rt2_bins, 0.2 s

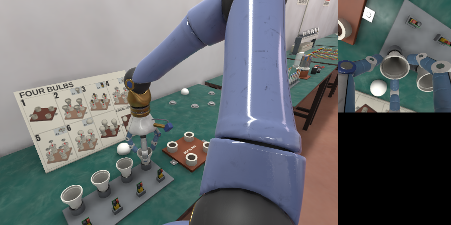R 460 -127 78, 0 0 -100, 0 100 0, 50, tips 0 -33 146, 29 17 147, -29 17 146. Base. Camera 24 125 491, 68 -57 -47, -65 -76 -2

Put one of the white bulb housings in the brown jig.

0 128 128 128 128 128 128 195 128 132 127 123 125 127 133 125 126 128 128 128
